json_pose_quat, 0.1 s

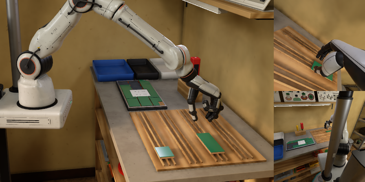R 754 -115 99, 0 0 -100, 98 18 0, 38, tips 22 37 177, 34 96 178, 9 96 178, -14 57 94, -30 55 85. Base. Camera 444 -1567 726, 3 94 -34, 100 -2 3
{"arm": {"position": [0.754, -0.115, 0.099], "rotation": [0.002, -0.639, -0.769, 0.001], "gripper": 0.038, "thumb": [0.022, 0.037, 0.177], "index": [0.034, 0.096, 0.178], "middle": [0.009, 0.096, 0.178], "ring": [-0.014, 0.057, 0.094], "little": [-0.030, 0.055, 0.085]}, "base": [0.000, 0.000, 0.000]}

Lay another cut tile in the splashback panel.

{"arm": {"position": [0.769, -0.165, 0.083], "rotation": [-0.001, -0.639, -0.769, -0.002], "index": [0.033, 0.096, 0.178], "middle": [0.008, 0.096, 0.178], "little": [-0.029, 0.055, 0.085]}}
